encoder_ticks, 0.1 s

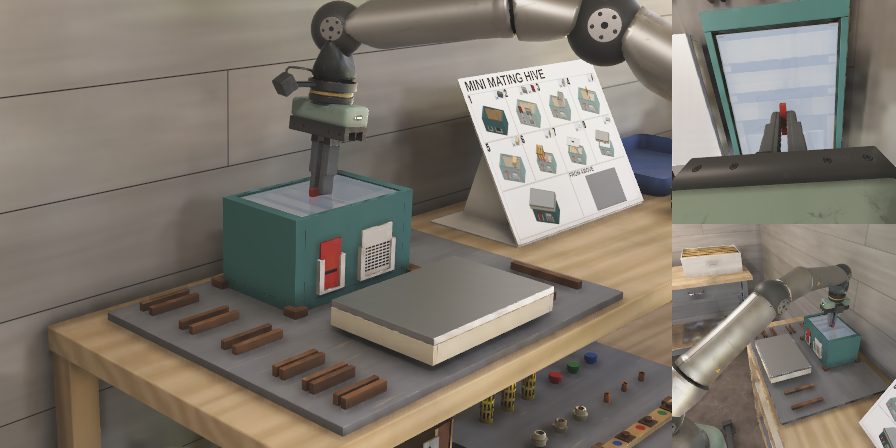R joints 39 58 11 43 -3 77 -62, 636 -392 157, 11 6 -99, 49 -87 0, 7. Torso joints 530. Base. Camera 1040 998 554, -28 -91 -30, -96 29 3
2497,2703,2177,2535,2010,2923,1340,7,530,0,0,2048

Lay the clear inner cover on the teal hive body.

2497,2703,2177,2536,2010,2922,1340,22,530,0,0,2048
